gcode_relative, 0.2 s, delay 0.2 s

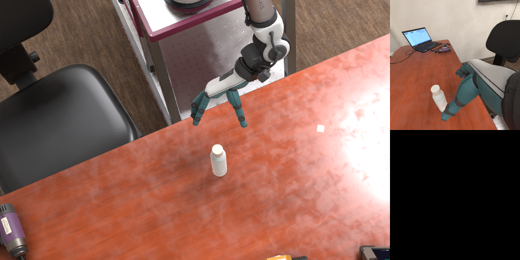R 700 -197 910, 53 -29 -80, -49 -87 0, 96, tips 15 -12 123, 21 106 124, 4 106 125, -13 107 122. Camera 1298 -404 2326, -39 9 -92, 39 92 -7

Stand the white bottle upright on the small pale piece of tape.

G91 G1 X15.8 Y-9.2 Z-25.4 A0.0 B0.0 C0.0 S83.7
M100 (thumb) 0.0 10.9 1.0
M100 (index) 0.0 -11.9 1.0
M100 (middle) 0.0 -11.9 0.0
M100 (ring) 0.0 -11.9 0.0
